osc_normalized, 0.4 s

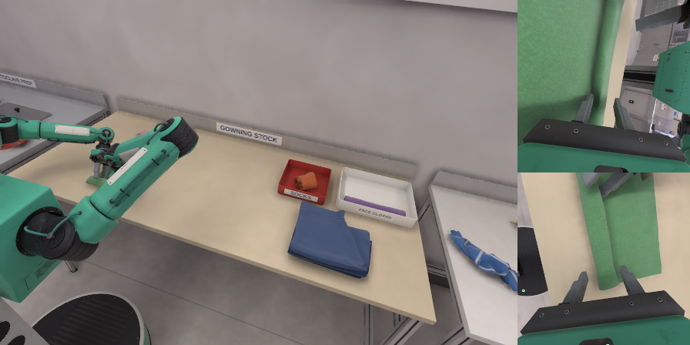R 497 -58 65, 21 23 -95, 98 -3 21, 61. L 524 111 34, -76 -27 -59, -62 2 79, 39. Base. Camera -243 -822 901, 76 17 -62, 27 -96 7

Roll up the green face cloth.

[-0.002, 0.000, 0.001, 0.000, 0.000, 0.000, -0.12, -0.025, 0.001, 0.069, 0.004, 0.002, -0.001, -0.11, 0.000, 0.000, 0.000]
